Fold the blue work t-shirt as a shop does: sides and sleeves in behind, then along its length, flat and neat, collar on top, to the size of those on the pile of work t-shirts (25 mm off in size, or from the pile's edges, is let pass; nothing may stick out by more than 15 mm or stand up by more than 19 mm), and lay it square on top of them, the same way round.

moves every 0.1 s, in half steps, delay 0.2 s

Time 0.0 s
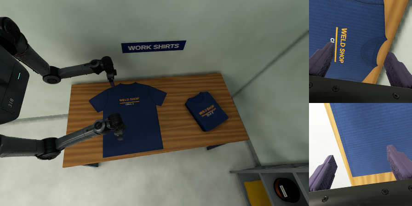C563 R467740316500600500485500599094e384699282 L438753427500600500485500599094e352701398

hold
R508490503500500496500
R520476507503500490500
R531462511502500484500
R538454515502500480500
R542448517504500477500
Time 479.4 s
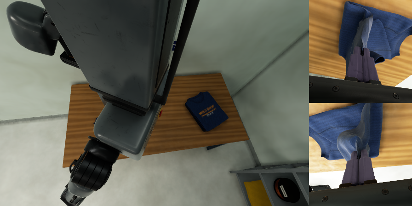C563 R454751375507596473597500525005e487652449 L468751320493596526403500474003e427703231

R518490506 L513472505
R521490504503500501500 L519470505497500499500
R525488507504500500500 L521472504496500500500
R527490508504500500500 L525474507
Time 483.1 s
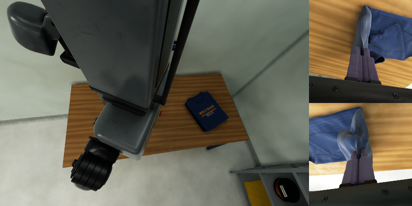C563 R477747381505598480597500526005e507647453 L492742327495598520403500475003e439711249

R478504494 L475502493e509498468
R472504494 L468504491e500494470
R469504493 L468504490e499494470
R468506491 L466506490498498501500e498492468
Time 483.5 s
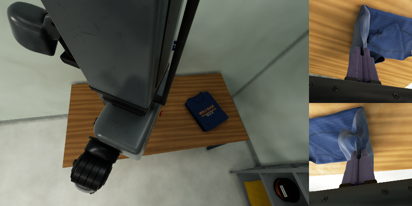C563 R474748380505598480597500526005e503648453 L489742326495598520403500475003e442711242

R467508492502500499500 L464508491e500492468
R467510492 L461508490e501492465
R464510491 L459510489499500498500e504492462
R464510491 L459512489e508492462
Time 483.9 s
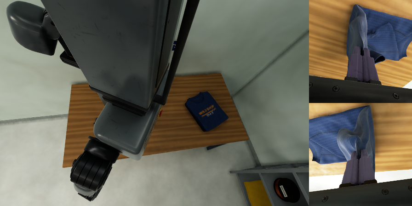C563 R467749379505598481597500526005e494650451 L481743324494598519403500474003e442709234

R463512489502500499500 L459512489e513492464
R461514490 L459514491498500501500e521492466
R462516492502500499500 L459516491497500499500e529492466
R465518493504500498500 L459520491499500498500e542494465
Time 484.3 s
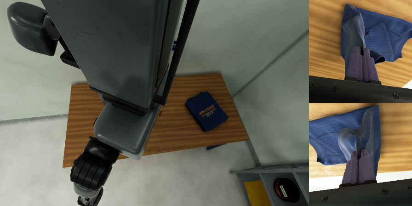C563 R458752376506598482597499526005e485653448 L472746321496598519403501474003e446708226

R466522490504500498500 L461522488498500496500e554496469
R465524488505500496500 L461526488498500496500
R466526490505500496500 L460530493500500496500
R465528493503500497500 L460532493500500496500
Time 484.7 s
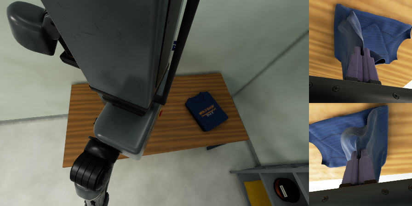C563 R450756374507598484597497526005e476656443 L463751319498599517403503475003e459707219

R467530492503500497500 L464534491498500496500
R467532492505500496500 L462536492498500496500
R466532490 L459536491498500496500
R469534493503500497500 L466538490498500496500
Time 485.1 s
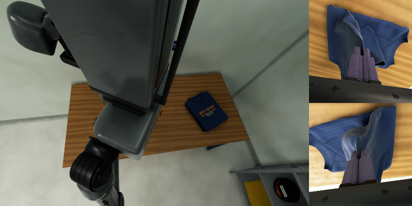C563 R443763372510599487596494526005e467660437 L455758317502599517403506475003e479706221

R469534493505500496500 L467538492498500496500
R469532493506500498500e462512466 L467536492498500494500
R474532494506500498500 L468536491498500494500
R474534494505500496500 L471538492496500495500
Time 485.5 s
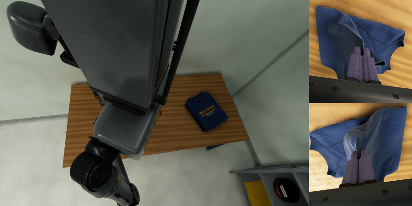C563 R436770371513599490596490525005e460664430 L447767315506599516404510475003e493706232

R475534493505500496500 L473538492496500495500
R475534493506498498500 L474538494498500494500
R478534494507498497500 L476538495498500494500
R479534496505500496500 L476538495498500494500
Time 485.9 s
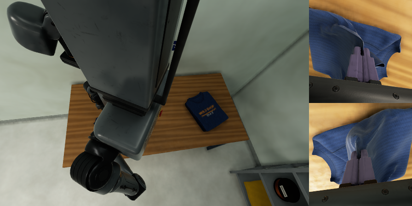C563 R430778369515599493596487525005e454668422 L440775313510599513404513475003e497707242

R478534494505500496500 L475538493498500494500
R481534497506500498500 L481536497498500496500
R482532494504500498500 L481534495497500497500
R482530494503500497500 L480534493
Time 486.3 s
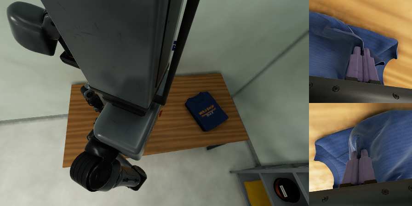C563 R425786368518598497595483525005e450672413 L436784312515598512405517475003e496709250

R483530496504500498500 L481534495498500496500
R483528496504498498500 L483532496
R486528497 L486530497498500496500
R486526497504500498500 L487528495
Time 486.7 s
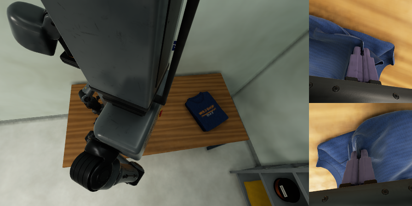C563 R422792367520598500595481525005e447676405 L431791311517598510405519475003e492710255

R488524498 L488526496499502498500
R490520497502500499500 L490524497
R493516499502500499500 L490520497499500498500
R495508498
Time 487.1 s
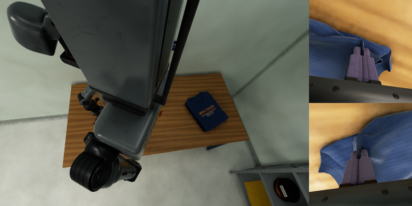C563 R419798366521598502595479525005e446679397 L428797310519598509405520476003e488712258

hold
hold
hold
L500502500
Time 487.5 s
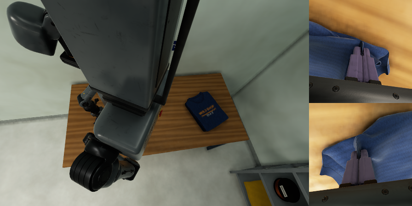C563 R418800366521598502595479524005e445680396 L427799310519598509405521475003e487712259

hold
L500500500
hold
hold
hold
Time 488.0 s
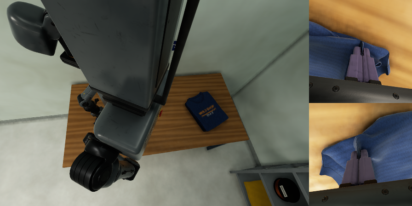C563 R418800366521598502595479524005e445680396 L427800310519598509405521475003e487712259

R497502499 L496502500497500499500
R492504497502498499500 L491504499
R489504494 L489504500497500499500
R489504494503500501500 L488504498
R490504496503500501500 L487506501497502499500
